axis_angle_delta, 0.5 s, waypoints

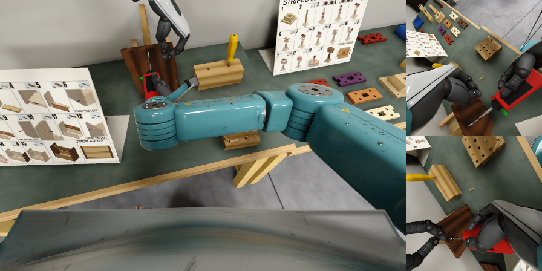R 471 114 1011, 93 38 -1, 7 -20 -98, 24, tips 12 21 124, 21 49 118, 4 71 124. L 529 102 1051, -11 46 -88, -21 86 47, 0, tips 14 -57 116, 21 -45 120, 4 -51 122. Base. Head 0 62. Camera 122 -1 1367, 47 0 -88, 0 -100 0

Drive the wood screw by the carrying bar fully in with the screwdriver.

right position: 0.7 0.0 -0.3; rotation: -0.47 0.81 -0.36 1.7; gripper: 0.9; thumb: 0.8 4.8 -2.2; index: -0.1 -0.7 -0.4; middle: 0.1 -1.6 -0.5
left position: 0.2 0.1 -0.1; rotation: -0.32 0.95 -0.02 0.1; gripper: 1.0; thumb: 0.1 2.3 0.8; index: 0.1 -1.5 0.5; middle: 0.0 -0.8 0.4
base: 0.0 0.0 0.0
